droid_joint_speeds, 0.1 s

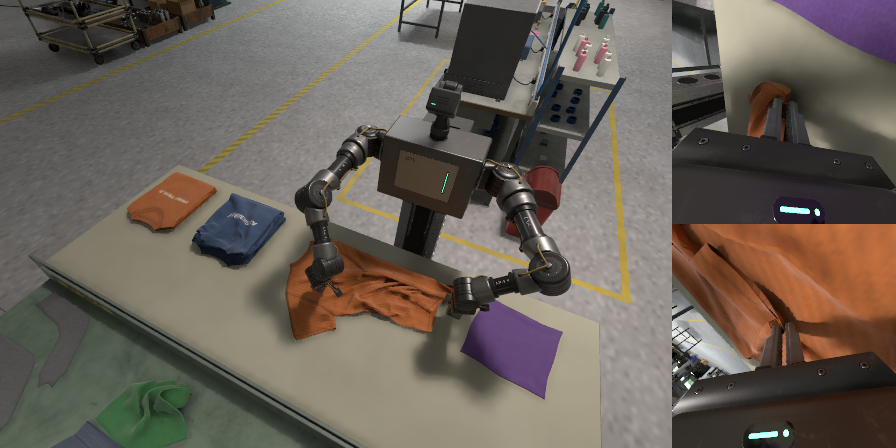R joints 91 8 -133 68 -74 41 -122, 478 -220 849, -54 -10 -84, 84 -12 -53, 7. L joints 87 34 -119 105 -69 24 68, 345 257 845, -57 -7 -82, 82 -2 -57, 9. Torso joints 758. Base. Camera 1207 169 2016, -62 -31 -72, -46 89 2

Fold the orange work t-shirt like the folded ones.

[0.01, -0.02, -0.01, -0.03, -0.03, 0.02, 0.03, 0.84, 0.00, 0.00, 0.00, 0.00, 0.00, 0.00, 0.00, 0.85, 0.000, 0.000, 0.000, 0.00]
